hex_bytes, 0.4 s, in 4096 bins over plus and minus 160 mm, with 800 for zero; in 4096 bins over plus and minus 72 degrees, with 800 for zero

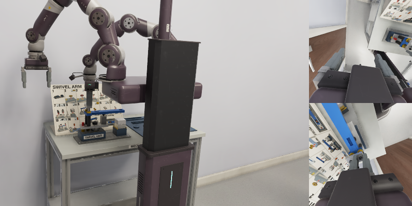R -322 345 1371, 0 100 1, 28 0 -96, 17. L -533 239 1228, 0 100 0, 86 1 51, 94. Base. Camera 551, 2 23 97, 100 -7 0

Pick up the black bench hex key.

A057347838027FD683E33800800800800800800000800800800
